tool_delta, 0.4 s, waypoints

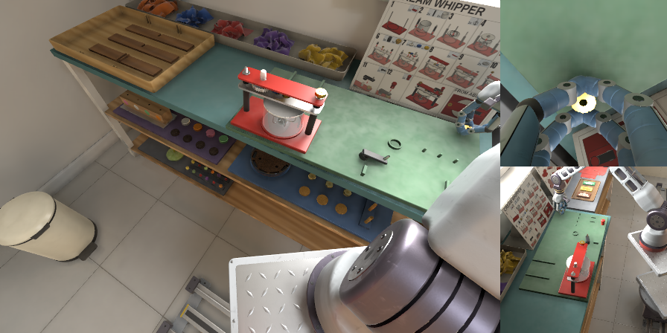R 645 493 462, 0 100 0, -48 0 88, 0, tips 20 -2 145, 18 4 146, -18 2 145, -18 -4 146. Head -5 56. Camera 534, 0 83 55, 100 0 0

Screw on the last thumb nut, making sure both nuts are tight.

R500500495t499507497i500489495m500491496r500510495
